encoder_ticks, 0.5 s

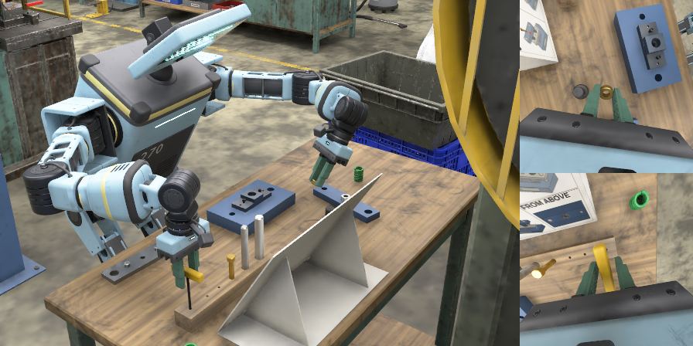R joints 127 58 -90 80 -89 96 -155, 570 -431 121, 3 -2 -100, -5 -100 1, 31. L joints 120 27 -83 70 115 -90 -75, 575 109 119, -24 -41 -88, -87 50 0, 22. Torso joints 378. Base. Camera 1330 -1248 940, -51 73 -46, 82 57 -1
3492,2703,1029,2956,1040,3145,286,31,3410,2359,1106,2844,3361,1019,1189,22,378,0,0,2048

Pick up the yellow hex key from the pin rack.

3486,2703,1028,2957,1038,3139,289,34,3410,2359,1106,2844,3361,1019,1189,0,378,0,0,2048
